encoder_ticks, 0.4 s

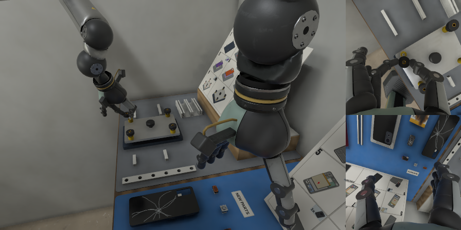R joints 119 46 -124 132 -68 6 81, 398 -220 193, 0 0 -100, 0 100 0, 126, tips 0 -75 145, 23 74 147, 0 74 147, -23 74 147. L joints 95 47 -127 137 -77 -42 -57, 394 285 87, 35 21 -91, 52 -85 0, 21, tips 0 22 145, 23 -83 143, 0 -17 147, -23 -83 143. Torso joints 764. Base. Camera 188 -349 464, 46 71 -53, 82 -57 -5
3400,2576,637,3555,1275,2119,2974,126,0,-75,145,23,74,147,0,74,147,-23,74,147,3127,2578,605,3602,1173,1567,1397,21,0,22,145,23,-83,143,0,-17,147,-23,-83,143,764,0,0,2048

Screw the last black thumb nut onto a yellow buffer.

3400,2576,637,3554,1275,2119,2973,126,0,-75,145,23,74,147,0,74,147,-23,74,147,3125,2598,608,3582,1194,1567,1349,6,0,16,143,23,-85,142,0,-9,144,-23,-84,142,764,0,0,2048
